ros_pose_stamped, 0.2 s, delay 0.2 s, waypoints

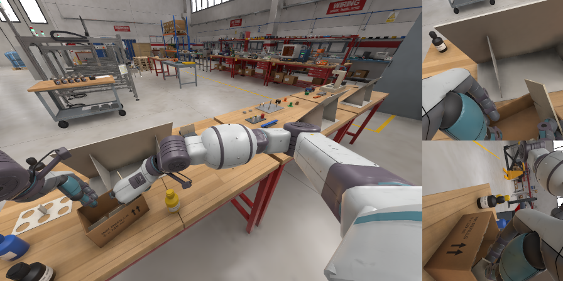R 627 13 978, 65 20 -74, -24 97 5, 0, tips 21 49 153, 30 66 154, 6 68 154. L 656 126 986, -18 -31 -93, -95 -21 25, 12, tips 22 -42 154, 30 -74 155, 6 -74 155. Base. Head -34 34. Camera 208 -50 1411, 68 -46 -57, -56 -83 0
right_pose: {position: {x: 0.6268, y: 0.0133, z: 0.9780}, orientation: {x: -0.101, y: 0.926, z: 0.068, w: 0.357}}
right_gripper: {position: 0.0000}
right_thumb: {thumb_x: 0.0210, thumb_y: 0.0486, thumb_z: 0.1528}
right_index: {index_x: 0.0299, index_y: 0.0662, index_z: 0.1544}
right_middle: {middle_x: 0.0057, middle_y: 0.0680, middle_z: 0.1542}
left_pose: {position: {x: 0.6562, y: 0.1256, z: 0.9862}, orientation: {x: 0.777, y: -0.603, z: 0.025, w: 0.179}}
left_gripper: {position: 0.0121}
left_thumb: {thumb_x: 0.0216, thumb_y: -0.0417, thumb_z: 0.1537}
left_index: {index_x: 0.0295, index_y: -0.0741, index_z: 0.1548}
left_middle: {middle_x: 0.0060, middle_y: -0.0743, middle_z: 0.1549}
base: {forward: 0.0000, left: 0.0000, turn_left: 0.000}
head: {pan: -0.599, tilt: 0.602}

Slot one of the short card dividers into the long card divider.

right_pose: {position: {x: 0.6275, y: 0.0133, z: 0.9783}, orientation: {x: -0.101, y: 0.927, z: 0.068, w: 0.356}}
right_thumb: {thumb_x: 0.0233, thumb_y: 0.0617, thumb_z: 0.1485}
right_index: {index_x: 0.0293, index_y: 0.0554, index_z: 0.1499}
right_middle: {middle_x: 0.0060, middle_y: 0.0645, middle_z: 0.1527}
left_pose: {position: {x: 0.6302, y: 0.1227, z: 0.9808}, orientation: {x: 0.771, y: -0.589, z: -0.065, w: 0.233}}
left_gripper: {position: 0.0115}
left_thumb: {thumb_x: 0.0216, thumb_y: -0.0427, thumb_z: 0.1537}
left_index: {index_x: 0.0295, index_y: -0.0742, index_z: 0.1547}
left_middle: {middle_x: 0.0050, middle_y: -0.0748, middle_z: 0.1540}
base: {forward: 0.0001, left: 0.0000, turn_left: 0.000}
